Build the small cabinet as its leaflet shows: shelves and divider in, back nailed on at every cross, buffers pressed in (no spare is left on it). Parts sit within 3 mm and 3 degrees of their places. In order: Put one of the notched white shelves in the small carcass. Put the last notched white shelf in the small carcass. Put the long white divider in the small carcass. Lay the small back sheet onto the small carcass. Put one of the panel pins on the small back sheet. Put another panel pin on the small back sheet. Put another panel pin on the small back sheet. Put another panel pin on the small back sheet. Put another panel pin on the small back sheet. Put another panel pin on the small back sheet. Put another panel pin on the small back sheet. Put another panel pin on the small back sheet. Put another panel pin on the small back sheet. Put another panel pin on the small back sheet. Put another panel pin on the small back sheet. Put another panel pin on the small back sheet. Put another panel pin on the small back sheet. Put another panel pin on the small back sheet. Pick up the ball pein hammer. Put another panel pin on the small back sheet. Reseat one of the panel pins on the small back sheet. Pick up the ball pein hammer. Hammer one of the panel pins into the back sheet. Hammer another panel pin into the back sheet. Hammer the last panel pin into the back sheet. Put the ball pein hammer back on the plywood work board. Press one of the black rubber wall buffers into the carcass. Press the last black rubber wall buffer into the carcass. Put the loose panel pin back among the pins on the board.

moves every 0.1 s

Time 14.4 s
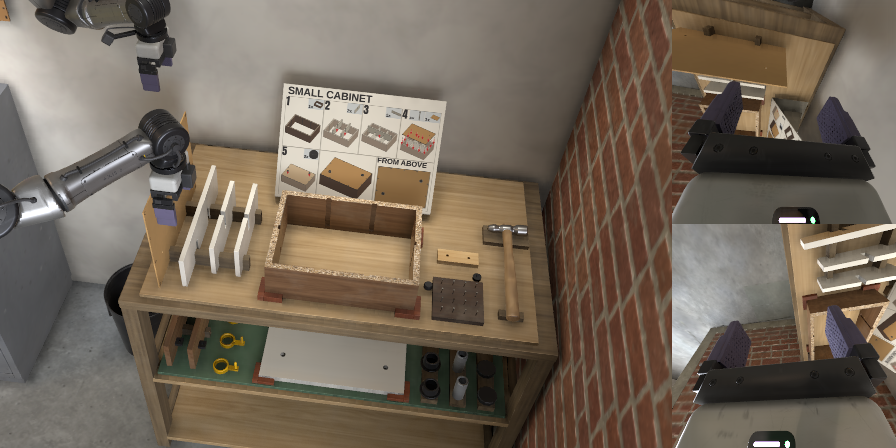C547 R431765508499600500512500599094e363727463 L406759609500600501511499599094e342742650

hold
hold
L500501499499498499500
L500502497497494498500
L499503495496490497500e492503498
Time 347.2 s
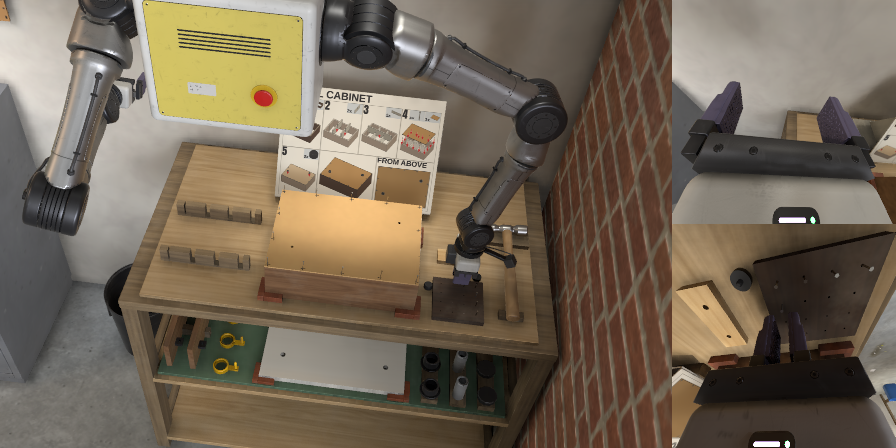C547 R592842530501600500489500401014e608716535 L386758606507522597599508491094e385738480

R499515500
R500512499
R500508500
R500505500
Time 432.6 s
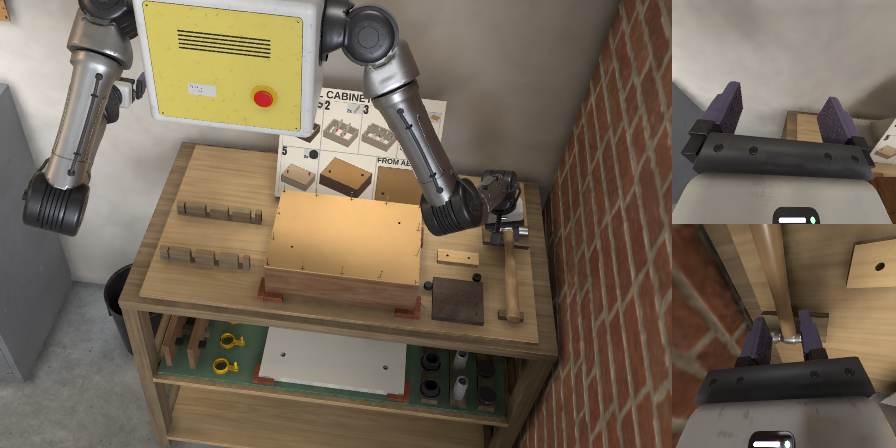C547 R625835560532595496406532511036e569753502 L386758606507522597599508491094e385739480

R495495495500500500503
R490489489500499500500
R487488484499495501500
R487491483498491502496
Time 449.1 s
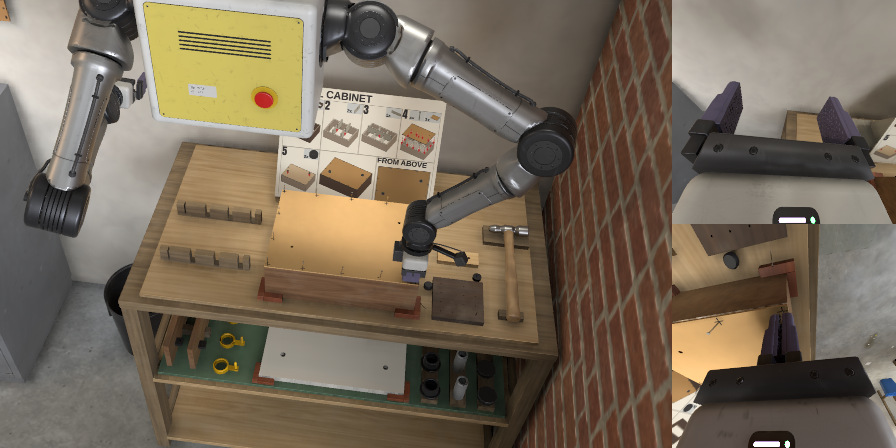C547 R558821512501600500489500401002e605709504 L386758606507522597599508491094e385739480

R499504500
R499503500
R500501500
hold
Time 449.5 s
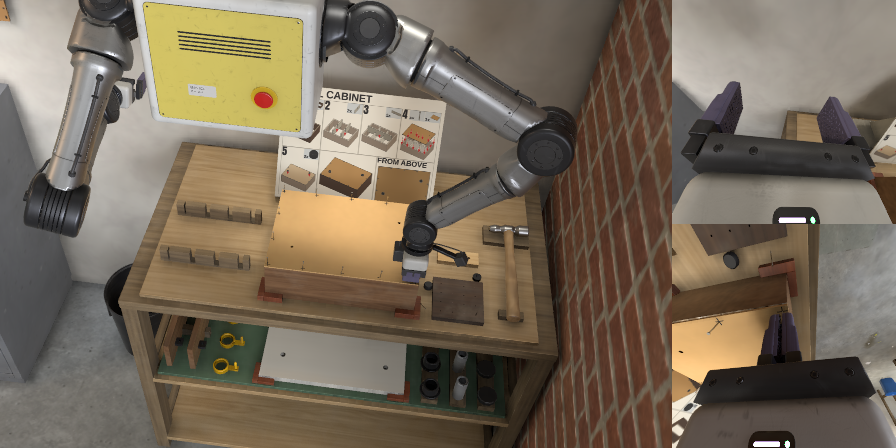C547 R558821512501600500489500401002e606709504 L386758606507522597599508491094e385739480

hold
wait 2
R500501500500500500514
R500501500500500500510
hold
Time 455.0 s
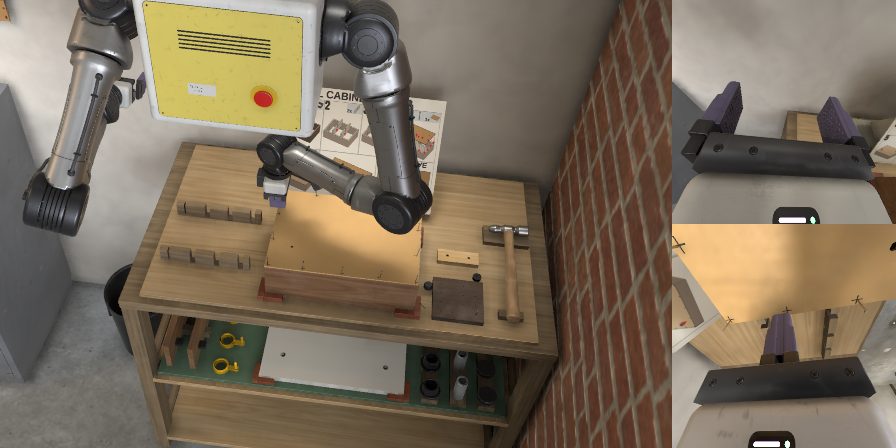C547 R479817563501600500489500401000e547767518 L386758606507522597599508491094e385739480

hold
R500502500
hold
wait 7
R501502499
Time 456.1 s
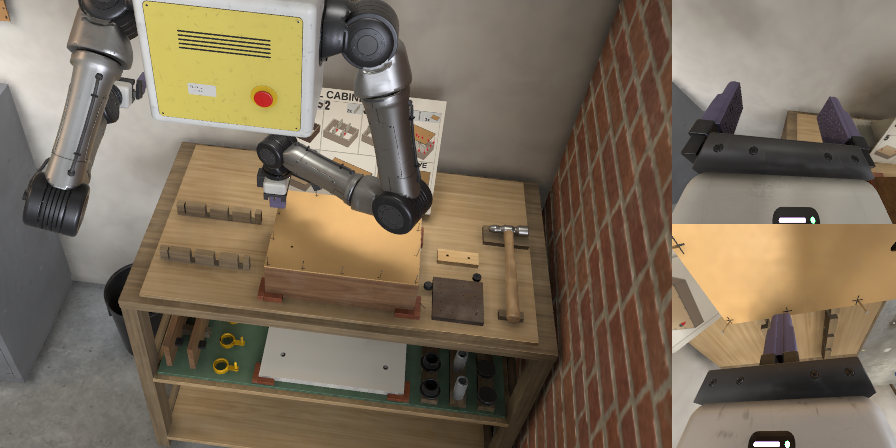C547 R479818563501600500489500401000e547767518 L386758606507522597599508491094e385739480

R501503499
hold
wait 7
R501504499
hold
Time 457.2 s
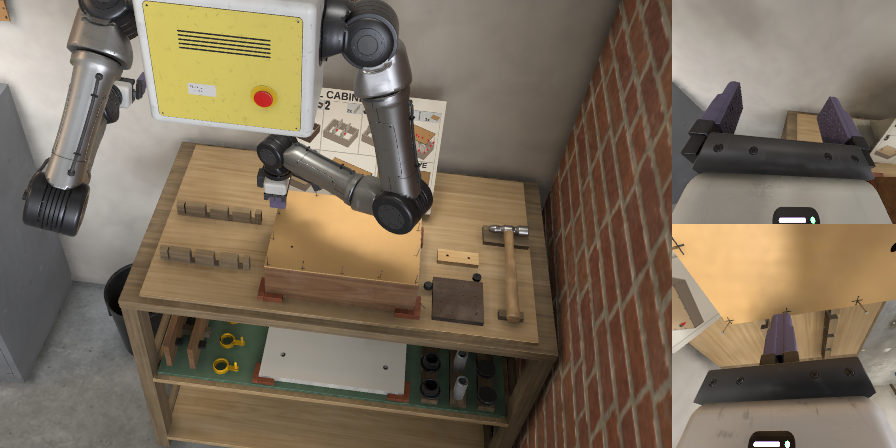C547 R479818563501600500489500401000e547767518 L386758606507522597599508491094e385739480

R501505499
hold
hold
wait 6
R501506499
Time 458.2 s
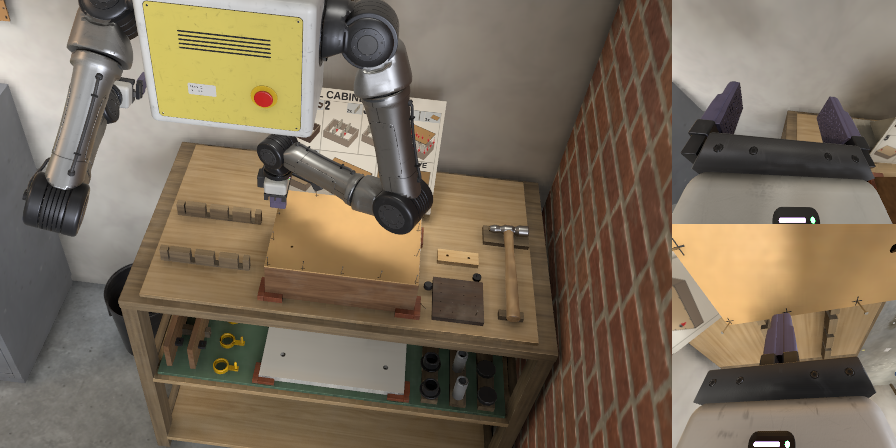C547 R479818563501600500489500401000e547767518 L386758606507522597599508491094e385739480

R501507499
hold
R501507499
hold
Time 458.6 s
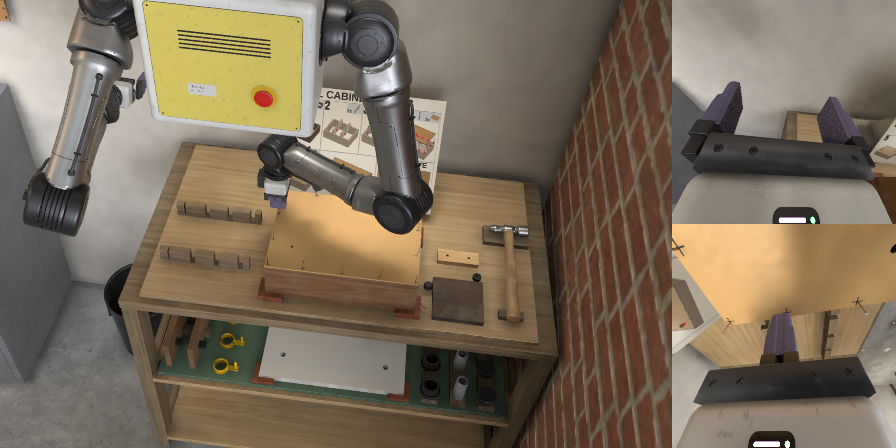C547 R479818563501600500489500401000e547767518 L386758606507522597599508491094e385739480

R501507499
hold
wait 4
R501507499
R500507499
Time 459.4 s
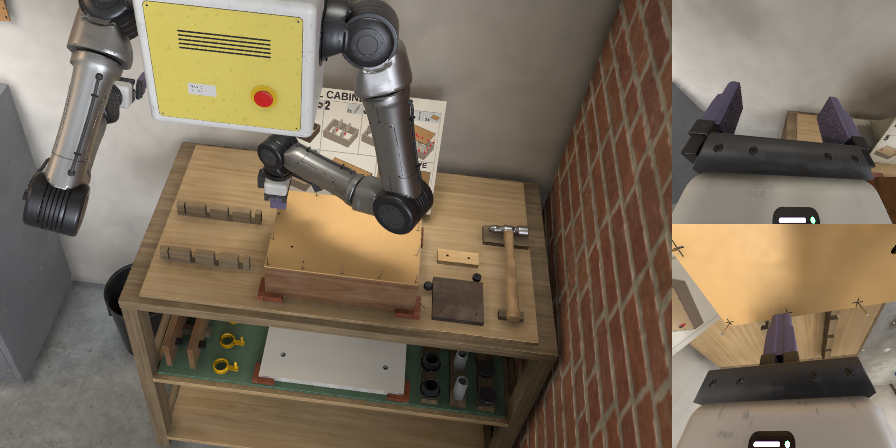C547 R479818563501600500489500401000e547767518 L386758606507522597599508491094e385739480

hold
R500508499
hold
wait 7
R500508499
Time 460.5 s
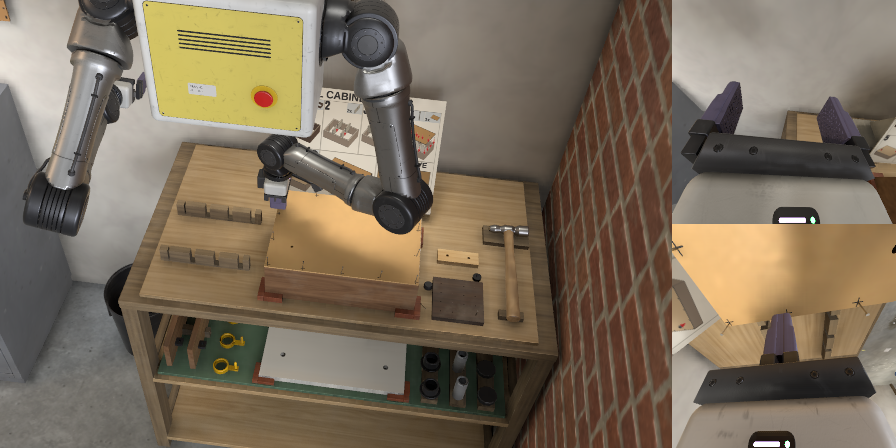C547 R479818563501600500489500401000e547767518 L386758606507522597599508491094e385739480

R500509499
hold
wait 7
R500508500
R500509500
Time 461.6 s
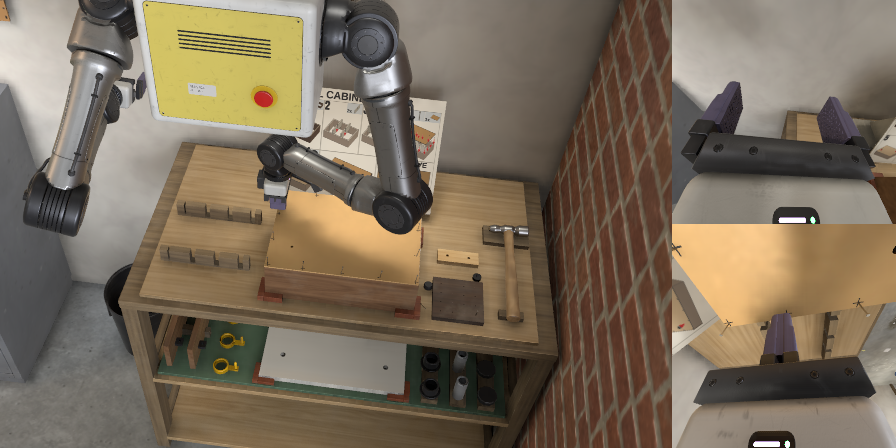C547 R479819563501600500489500401000e547767518 L386758606507522597599508491094e385739480

hold
R499510500
hold
hold
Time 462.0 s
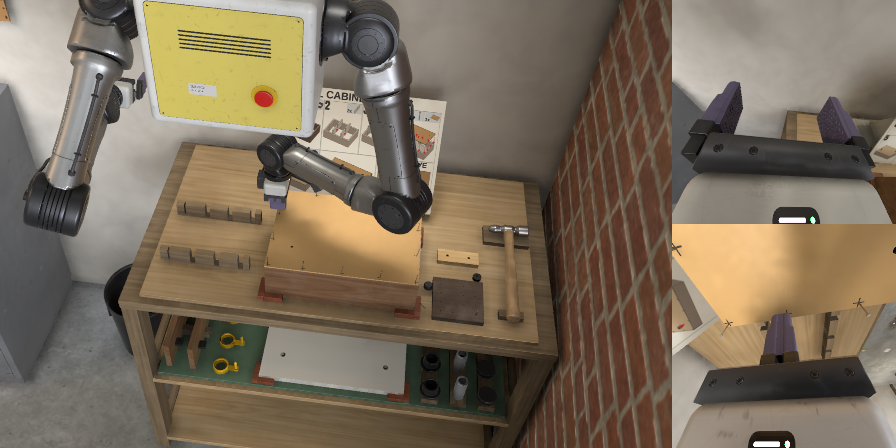C547 R479819563501600500489500401000e547767518 L386758606507522597599508491094e385739480

hold
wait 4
R500509499
R501510499
R501511499
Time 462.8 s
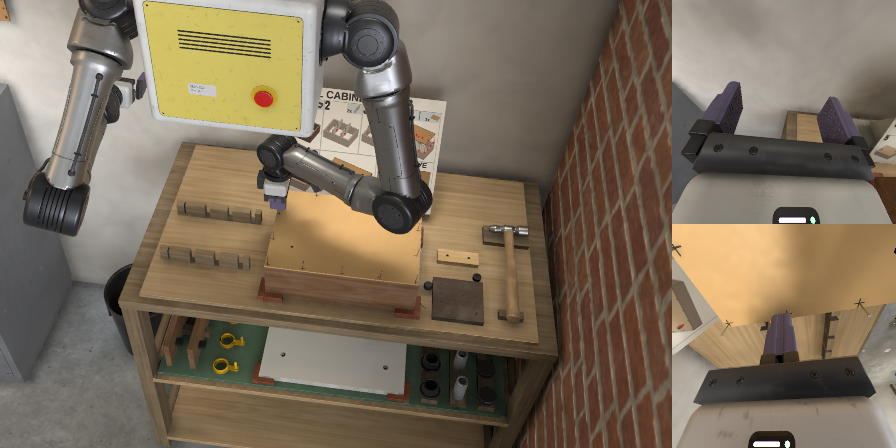C547 R479819563501600500489500401000e547767518 L386758606507522597599508491094e385739480

hold
R501511499
hold
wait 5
R502512498
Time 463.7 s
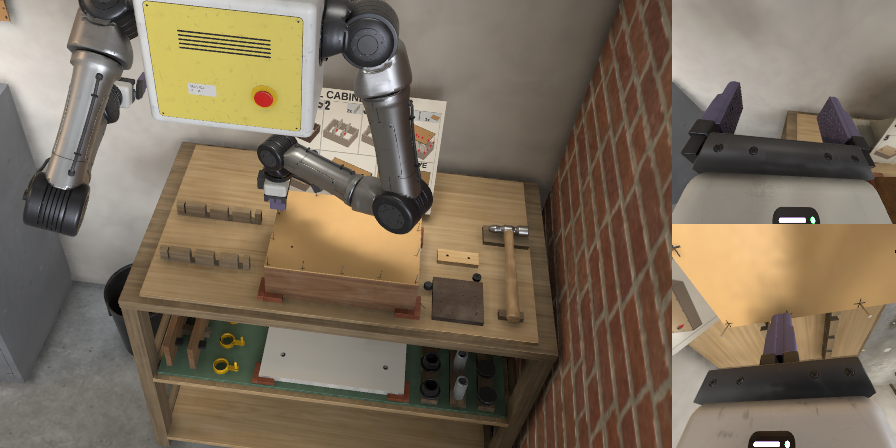C547 R479819563501600500489500401000e547767518 L386758606507522597599508491094e385739480

hold
R502513498
R502514498
hold
hold
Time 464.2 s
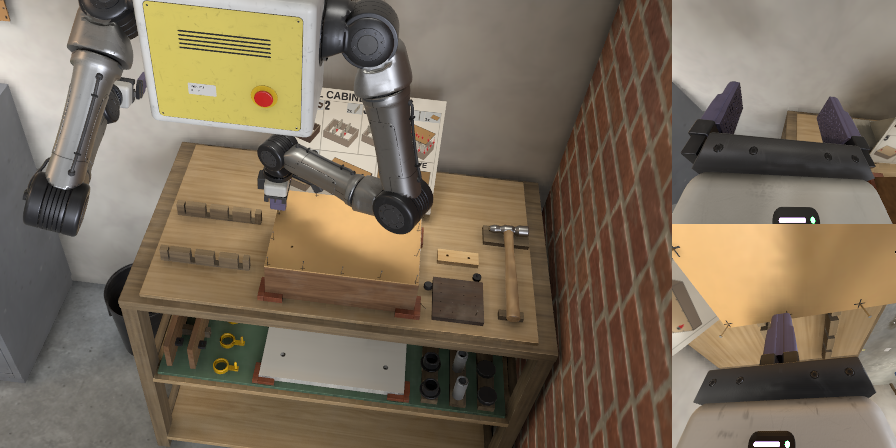C547 R479819563500600500489500401000e547767518 L386758606507522597599508491094e385739480

hold
hold
hold
hold
hold
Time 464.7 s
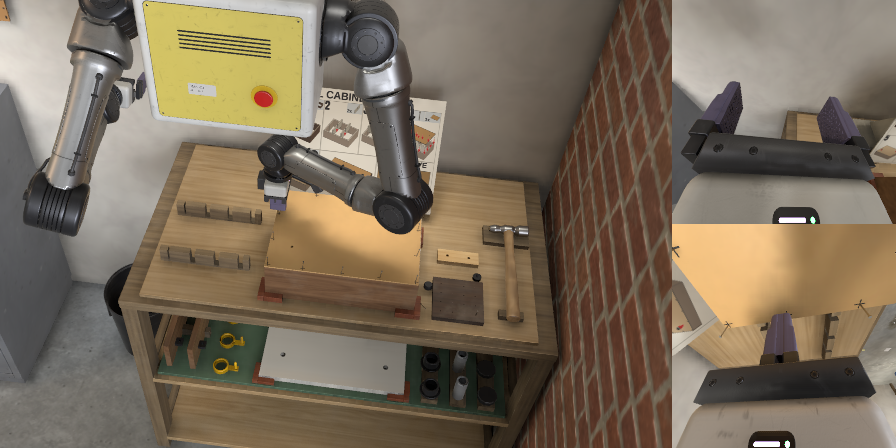C547 R479820563500600500489500401000e547767518 L386758606507522597599508491094e385739480

hold
hold
hold
R503514498
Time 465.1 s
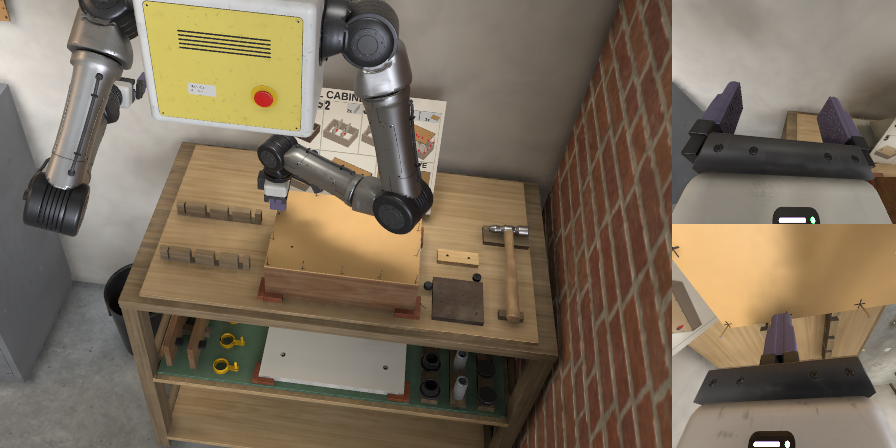C547 R479820563500600500489500401000e547767518 L386758606507522597599508491094e385739480

hold
R503515498
hold
hold
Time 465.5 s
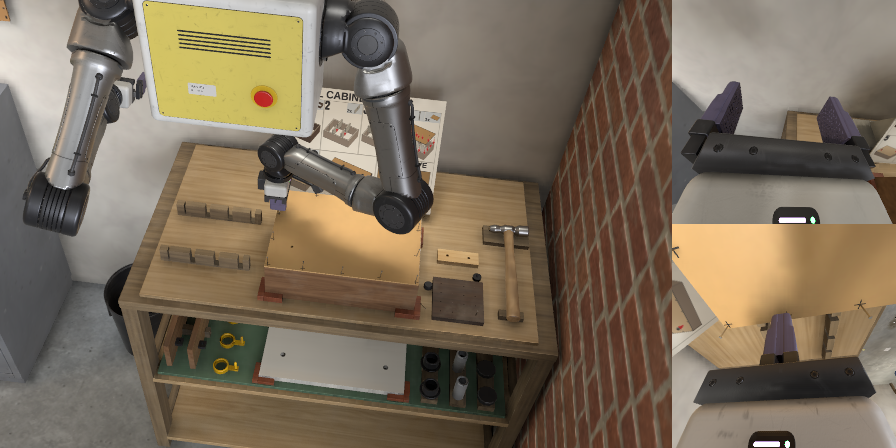C547 R479820563500600500489500401000e548767518 L386758606507522597599508491094e385739480

hold
hold
hold
hold
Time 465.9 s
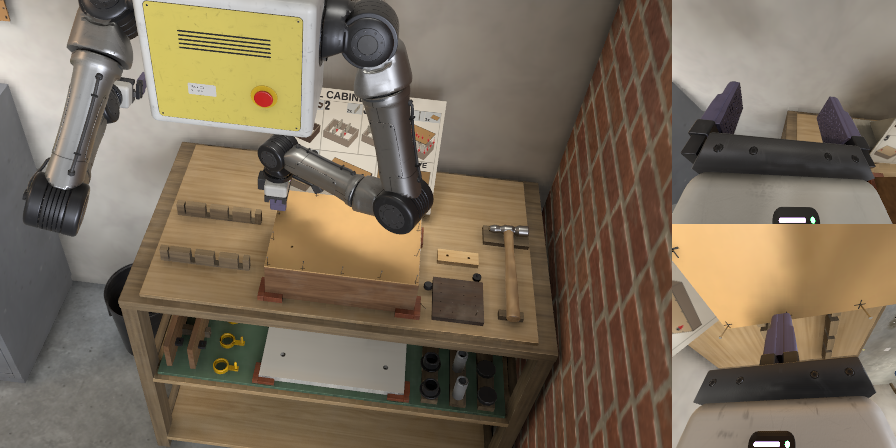C547 R479820563500600500489500401000e548767518 L386758606507522597599508491094e385739480

hold
hold
R503515497
R503515497
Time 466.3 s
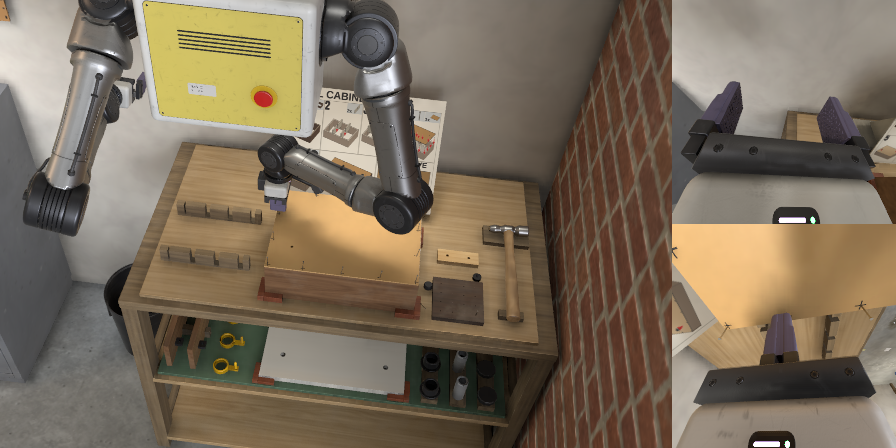C547 R479820563500600500489500401000e548767518 L386758606507522597599508491094e385739480

R503515497
R503516497
hold
hold
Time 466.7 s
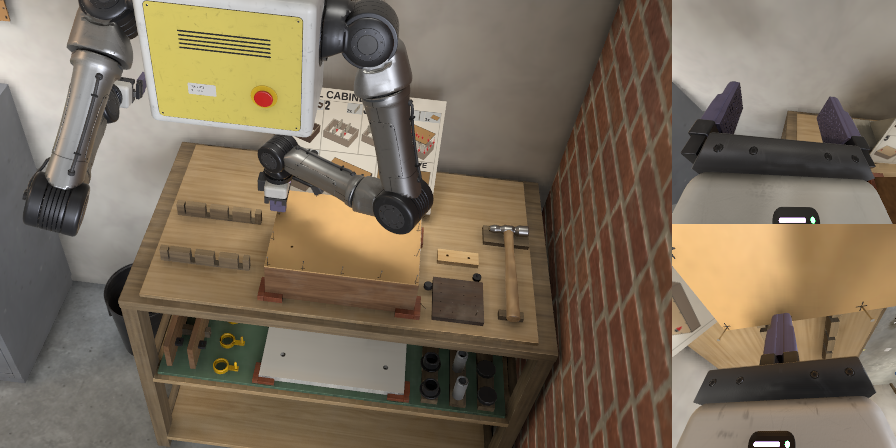C547 R479821563500600500489500401000e548767518 L386758606507522597599508491094e385739480

hold
hold
hold
hold
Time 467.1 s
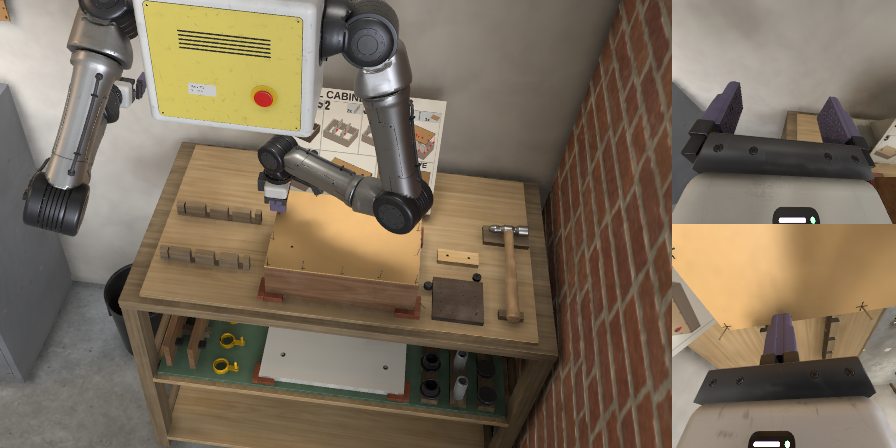C547 R479821563500600500489500401000e548767518 L386758606507522597599508491094e385739480

hold
hold
hold
R503515497
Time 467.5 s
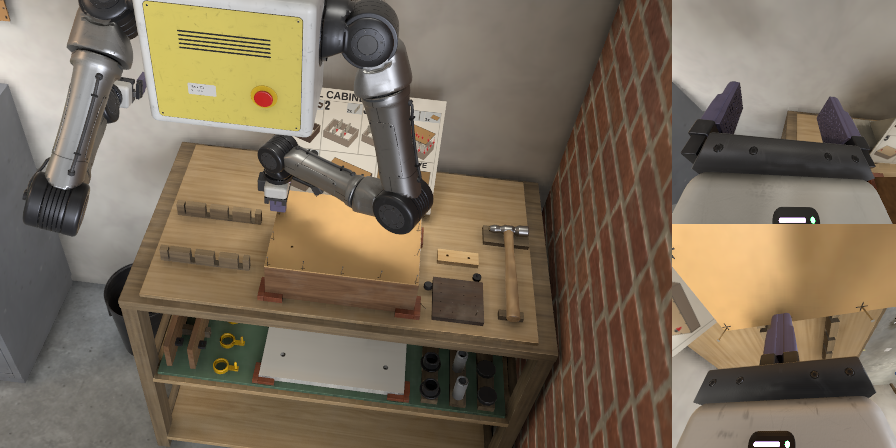C547 R479821563500600500489500401000e548767518 L386758606507522597599508491094e385739480

R503516497
hold
R503516497
R503516497
hold
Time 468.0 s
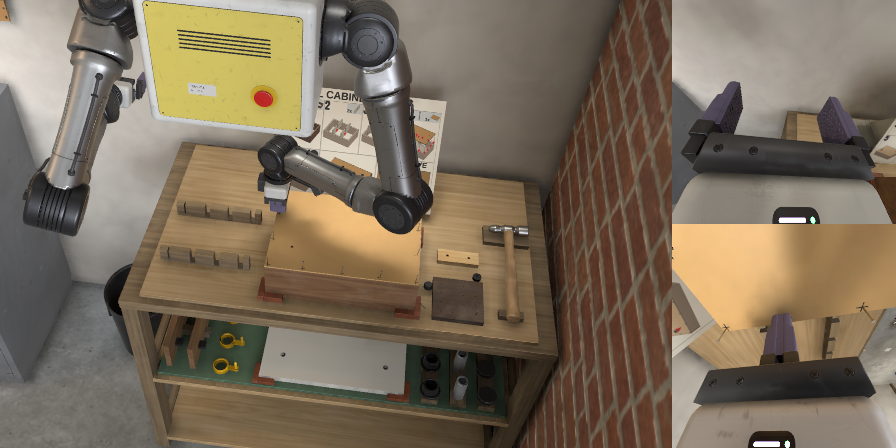C547 R479821563500600500489500401000e547767518 L386758606507522597599508491094e385739480

hold
hold
hold
hold
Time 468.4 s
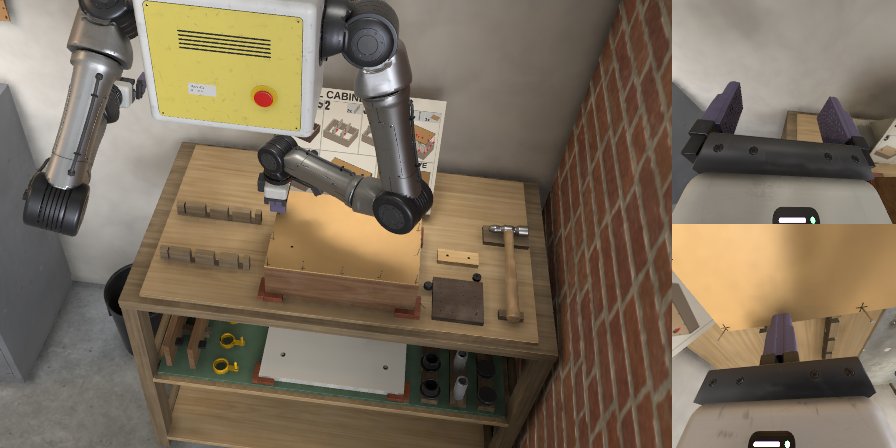C547 R479821563500600500489500401000e547767518 L386758606507522597599508491094e385739480

hold
hold
hold
hold
hold
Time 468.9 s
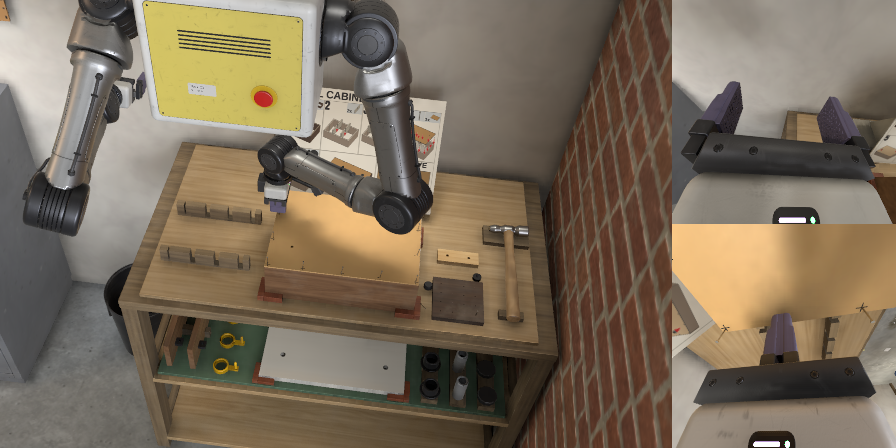C547 R479821563500600500489500401000e547767518 L386758606507522597599508491094e385739480

hold
R503516497
R503517497
hold
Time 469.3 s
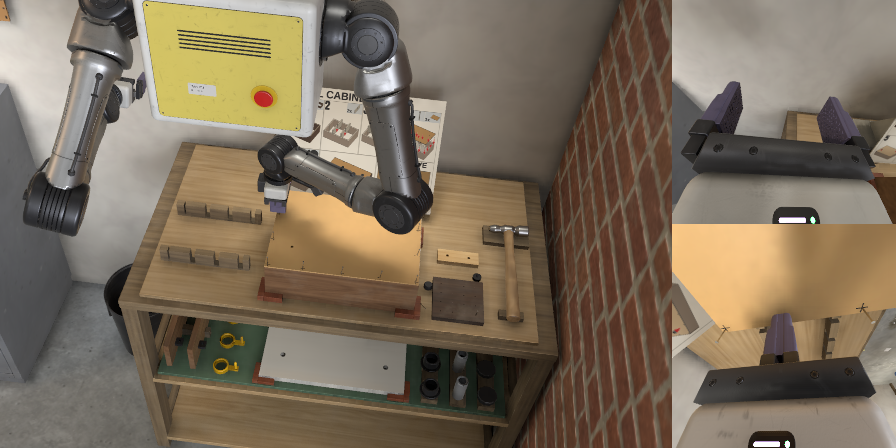C547 R479821563500600500489500401000e547767518 L386758606507522597599508491094e385739480

R503517498
hold
hold
hold
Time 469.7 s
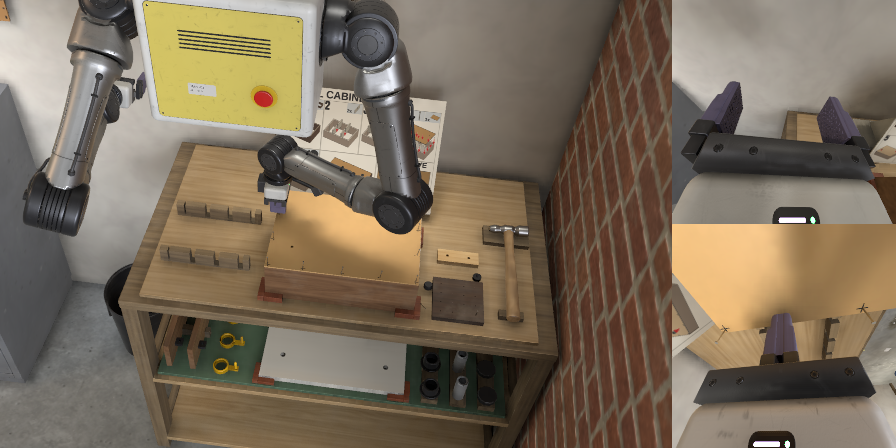C547 R479822563500600500489500401000e547767518 L386758606507522597599508491094e385739480

hold
hold
hold
R503517497
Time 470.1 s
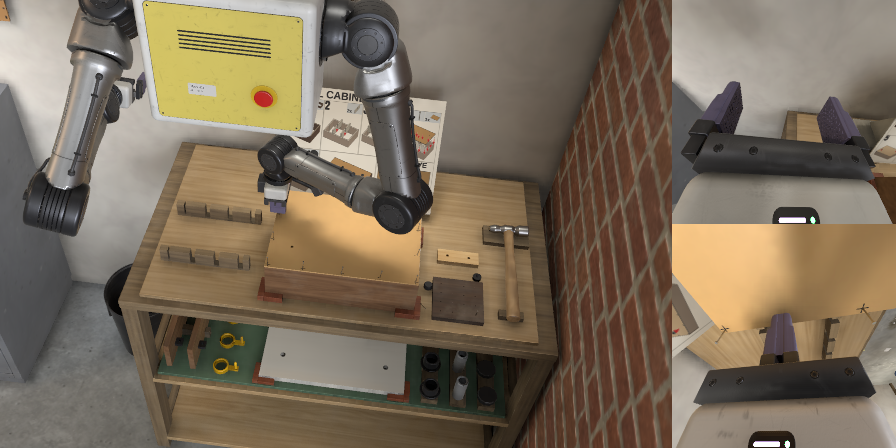C547 R479822563500600500489500401000e547767518 L386758606507522597599508491094e385739480

hold
R503518497
hold
R503518497
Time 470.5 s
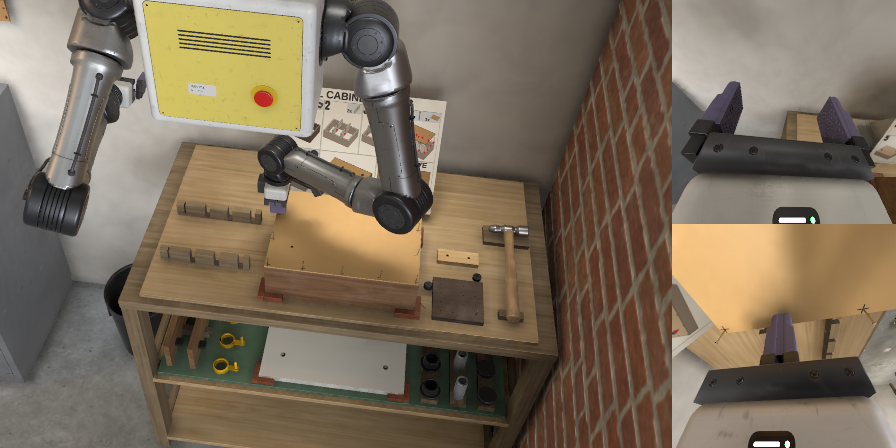C547 R479822563500600500489500401000e547767518 L386758606507522597599508491094e385739480

hold
hold
hold
hold
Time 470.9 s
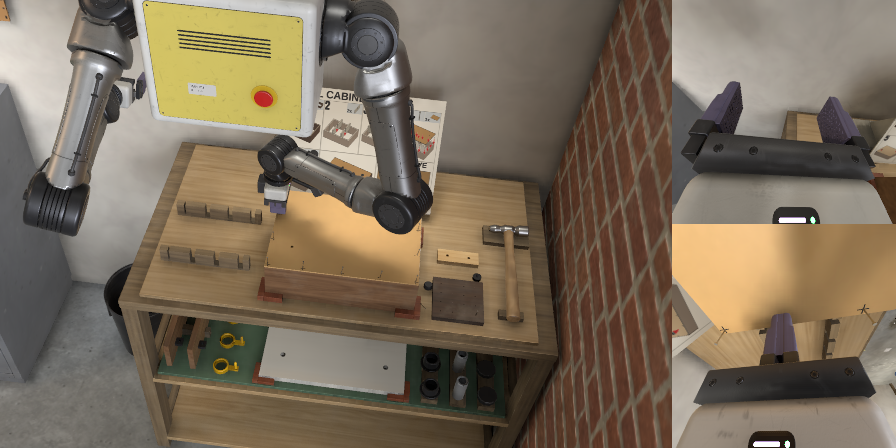C547 R479822563500600500489500401000e547767518 L386758606507522597599508491094e385739480

hold
hold
R503518497
hold
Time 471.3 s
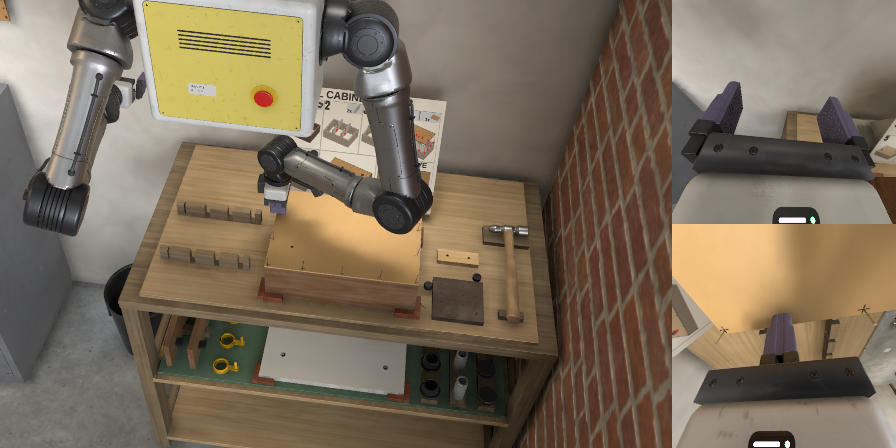C547 R479822563500600500489500401000e547767518 L386758606507522597599508491094e385739480

R503519497
hold
R503519497
hold
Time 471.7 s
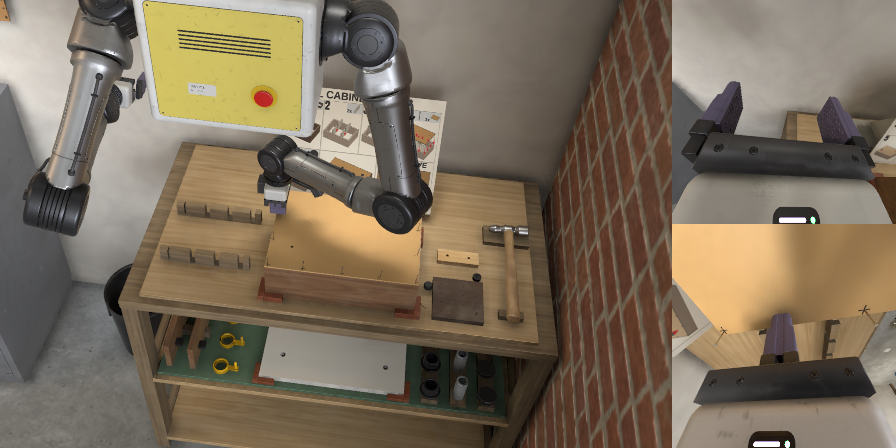C547 R479823563500600500489500401000e547767518 L386758606507522597599508491094e385739480

hold
hold
hold
hold
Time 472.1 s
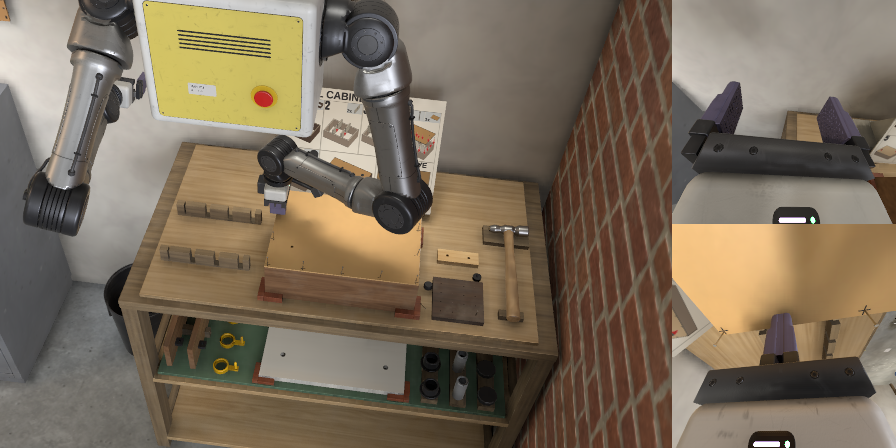C547 R479823563500600500489500401000e547767518 L386758606507522597599508491094e385739480

hold
hold
R503518497
hold
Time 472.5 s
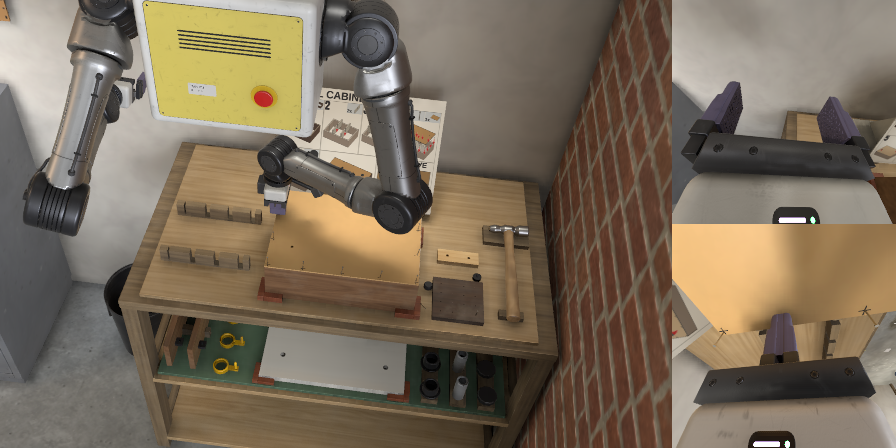C547 R479823563500600500489500401000e547767518 L386758606507522597599508491094e385739480

R503519497
hold
R503519497
hold
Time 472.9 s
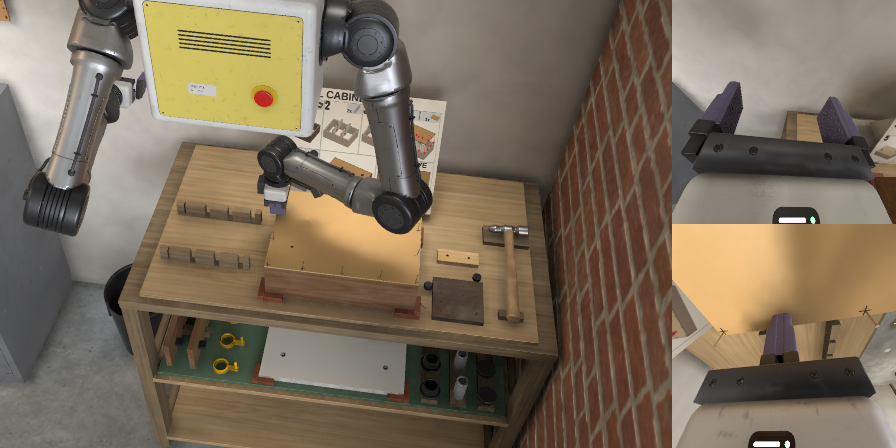C547 R479823563500600500489500401000e547767518 L386758606507522597599508491094e385739480

hold
hold
hold
hold
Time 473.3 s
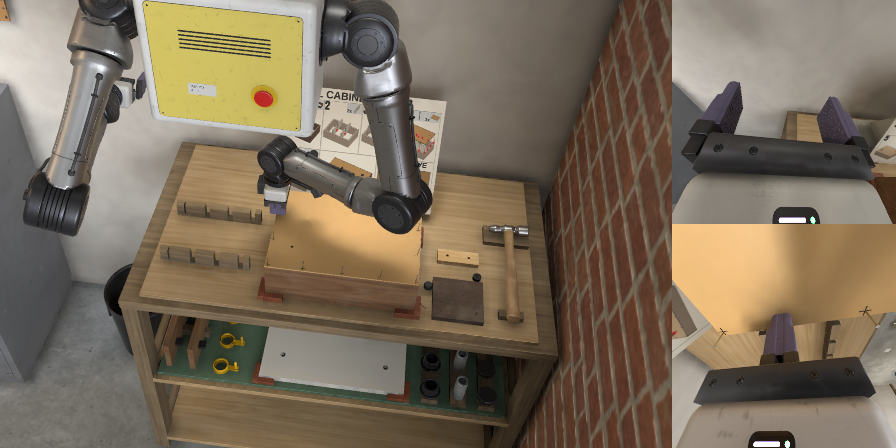C547 R479823563500600500489500401000e547767518 L386758606507522597599508491094e385739480

hold
R503519497
hold
R503520497
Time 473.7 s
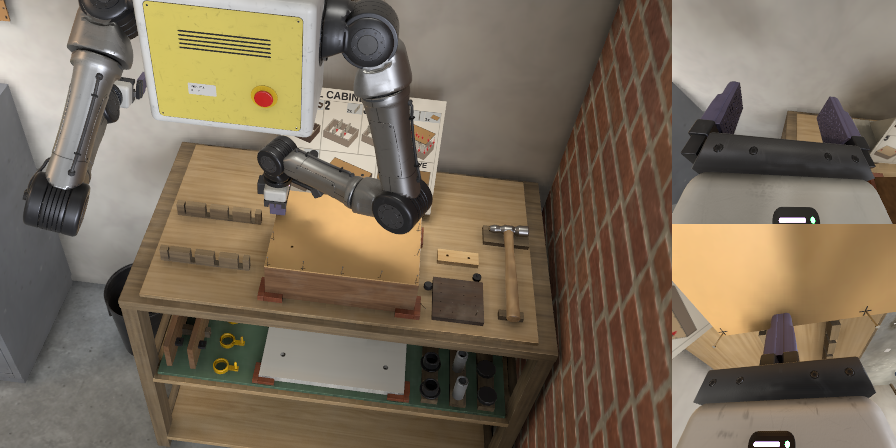C547 R479823563500600500489500401000e547767518 L386758606507522597599508491094e385739480

hold
hold
hold
hold
hold
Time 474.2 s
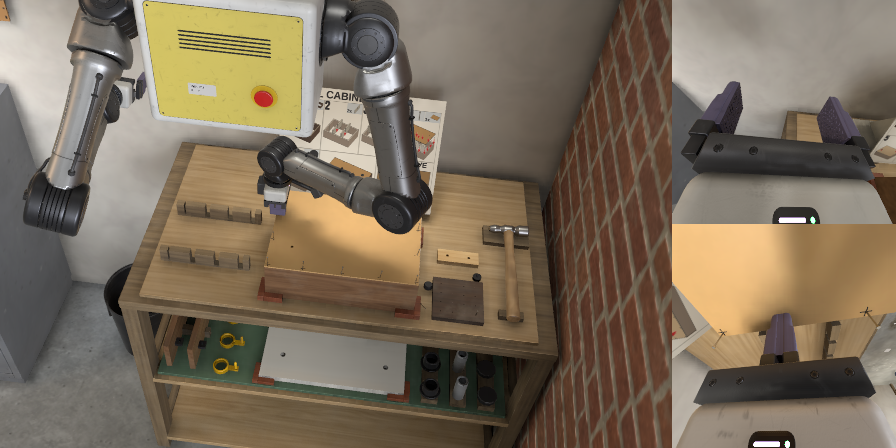C547 R479823563500600500489500401000e547767518 L386758606507522597599508491094e385739480

hold
R504519497
hold
hold
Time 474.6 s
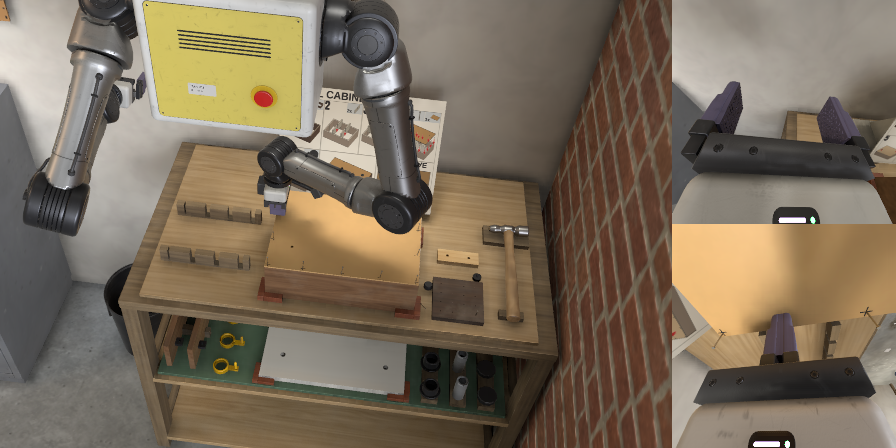C547 R479824563500600500489500401000e547767518 L386758606507522597599508491094e385739480

hold
hold
R504519497
hold
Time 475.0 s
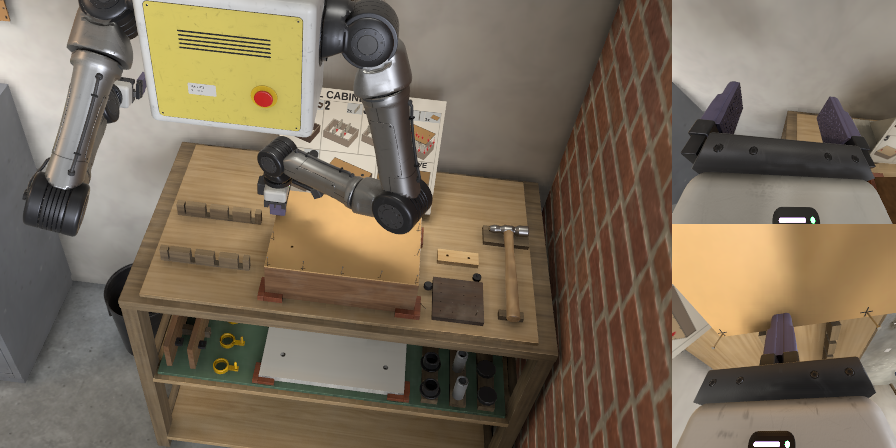C547 R479824563500600500489500401000e547767518 L386758606507522597599508491094e385739480

R504520497
hold
hold
hold
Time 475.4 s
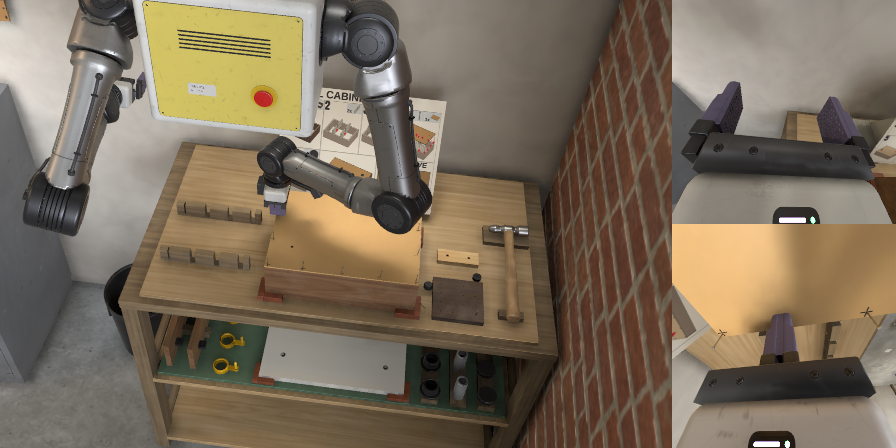C547 R479824563500600500489500401000e547767518 L386758606507522597599508491094e385739480

hold
hold
hold
hold
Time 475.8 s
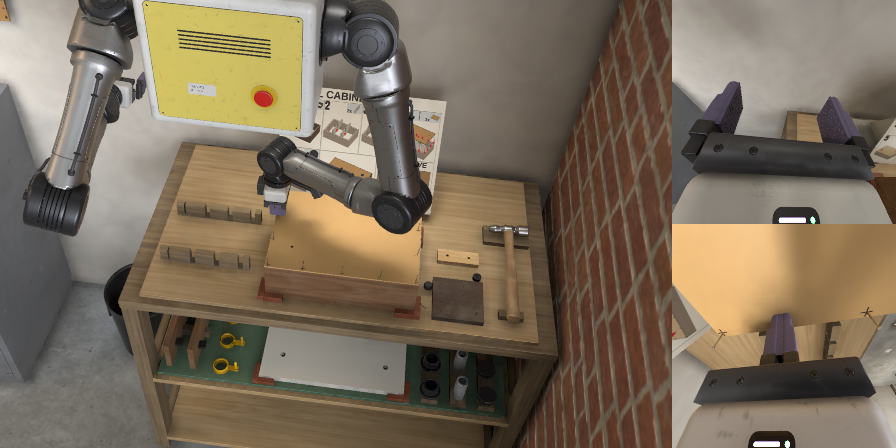C547 R479824563500600500489500401000e547767518 L386758606507522597599508491094e385739480

hold
hold
R504519497
R503514498
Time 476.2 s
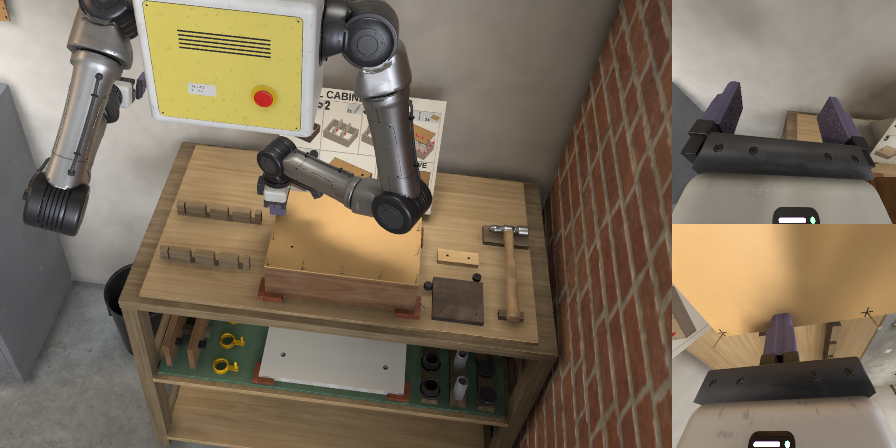C547 R479824563501600500489500401000e547767518 L386758606507522597599508491094e385739480

R502509499
R502503500
R501496500
R500484501
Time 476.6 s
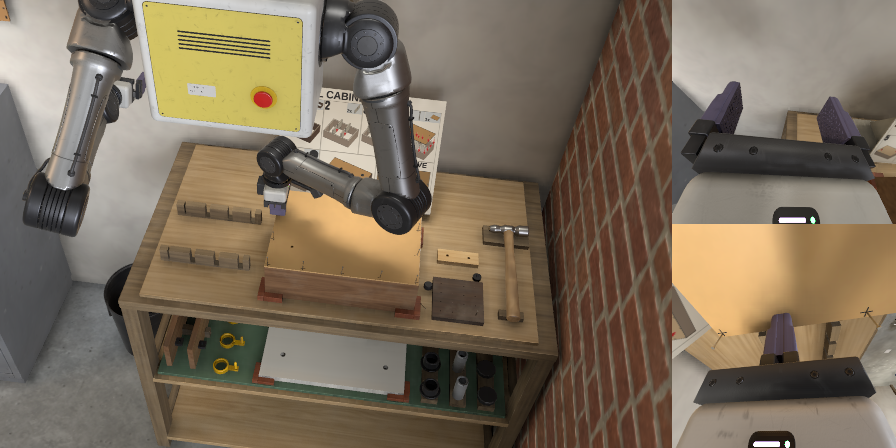C547 R479824563501600500489500401000e547767518 L386758606507522597599508491094e385739480

R499472501
R497474502
R494483502
R494492502
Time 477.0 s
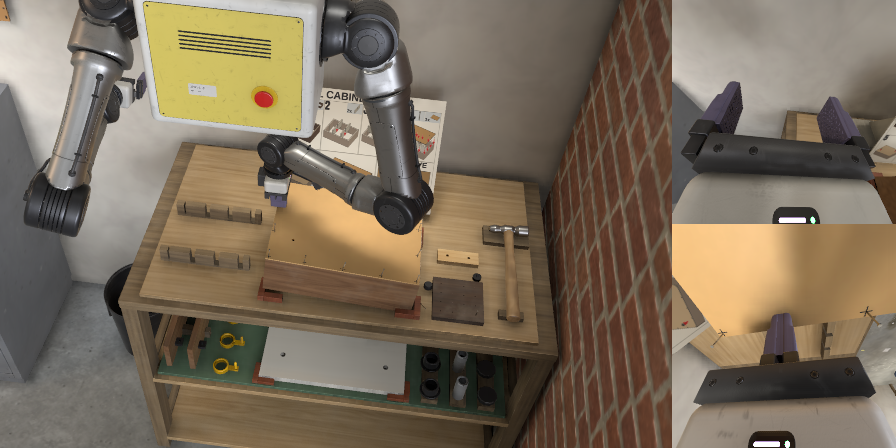C547 R479816563501600500489500401000e547767518 L386758606507522597599508491094e385739480

hold
hold
hold
hold
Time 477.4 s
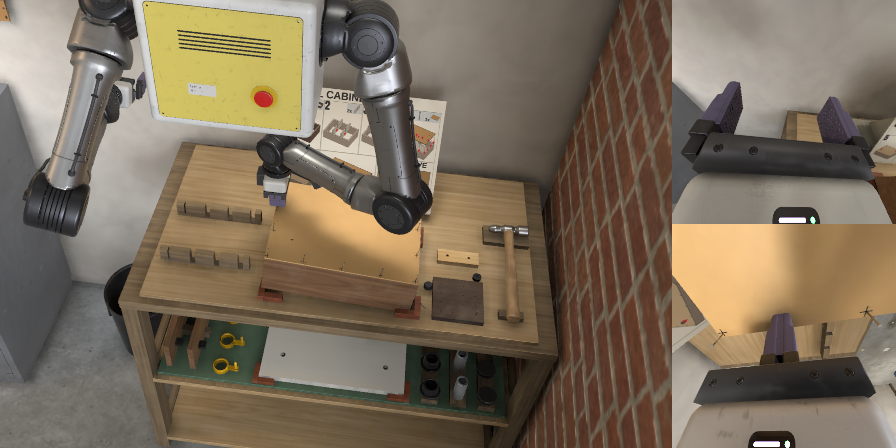C547 R479816563501600500489500401000e547767518 L386758606507522597599508491094e385739480

hold
R498497501
R499498501
R500498501
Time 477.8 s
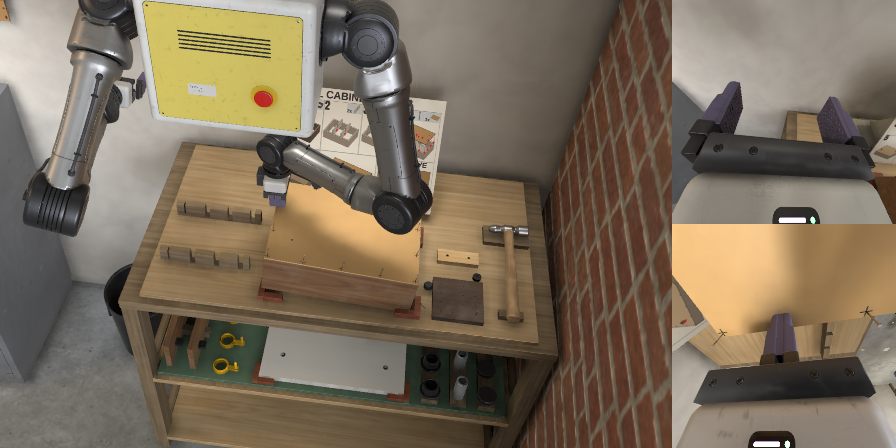C547 R479816563501600500489500401000e547767518 L386758606507522597599508491094e385739480

R502498501
R503499501
R503500500
R504500499
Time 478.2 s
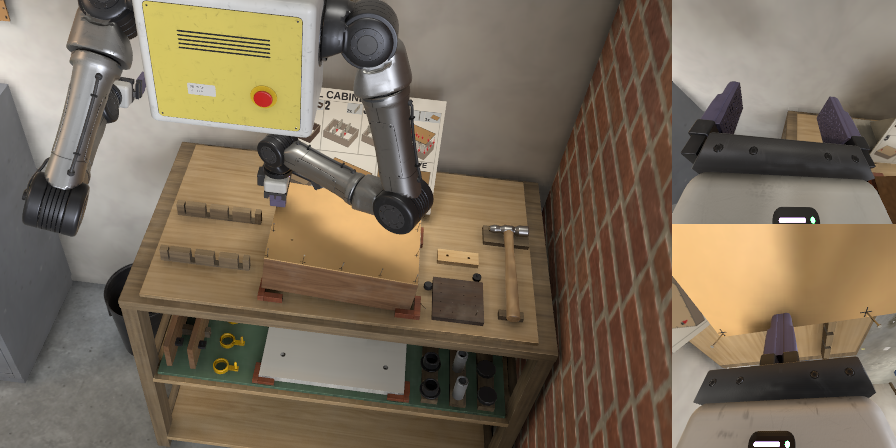C547 R479817563500600500489500401000e548767518 L386758606507522597599508491094e385739480

R504500499
R505500499
R504501500
R504501499
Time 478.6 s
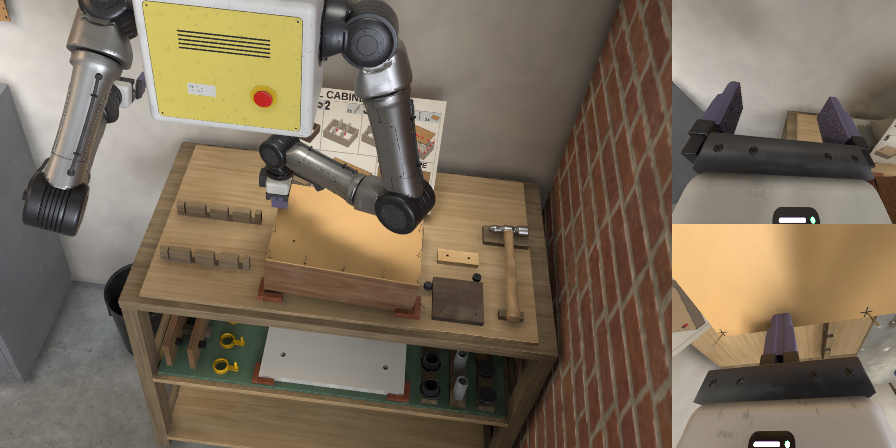C547 R480818563500600500489500401000e549767518 L386758606507522597599508491094e385739480

R504500499
hold
hold
hold
